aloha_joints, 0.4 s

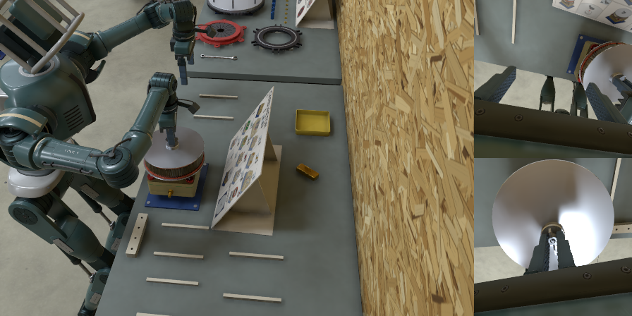R joints 93 19 -80 101 -85 100 -106, 408 -20 1029, 0 0 -100, 15 -99 0, 13. L joints 103 40 -71 98 105 -115 63, 431 185 1148, 0 0 -100, 0 -100 0, 110. Torso joints 387. Base. Camera 743 -1135 2019, -8 72 -68, 99 10 -1
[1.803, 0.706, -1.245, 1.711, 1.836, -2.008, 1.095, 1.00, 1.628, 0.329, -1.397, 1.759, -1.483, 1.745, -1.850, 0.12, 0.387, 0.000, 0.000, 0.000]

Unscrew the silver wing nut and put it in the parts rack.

[1.804, 0.706, -1.244, 1.714, 1.837, -2.008, 1.098, 1.00, 1.616, 0.330, -1.375, 1.761, -1.487, 1.764, -2.380, 0.00, 0.387, 0.000, 0.000, 0.000]
